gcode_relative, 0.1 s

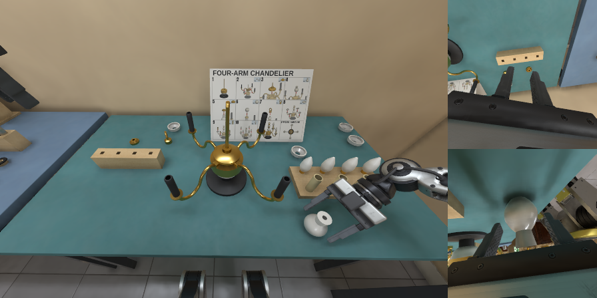R 262 -259 47, -25 68 -69, -94 -35 0, 75. L 363 352 354, 20 9 -98, 32 94 15, 30. Base. Head 0 46. Camera 121 0 475, 70 0 -72, 0 -100 0

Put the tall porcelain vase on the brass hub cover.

T1 G91 G1 X-0.4 Y1.2 Z-6.1 A-0.4 B0.1 C0.1 S74.7
